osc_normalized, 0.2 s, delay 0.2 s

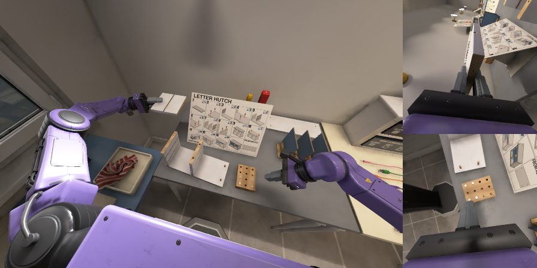R 379 -200 165, 5 47 -88, 99 -13 -1, 0. L 619 362 246, 33 -94 0, 0 0 -100, 19. Base. Head 14 52. Camera 124 18 699, 60 15 -79, 24 -97 0

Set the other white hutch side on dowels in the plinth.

[0.000, 0.000, 0.000, 0.000, 0.000, 0.000, 1.00, -0.087, -0.067, 0.043, 0.159, -0.056, -0.106, 1.00, 0.000, 0.000, 0.000, 0.000, 0.000]
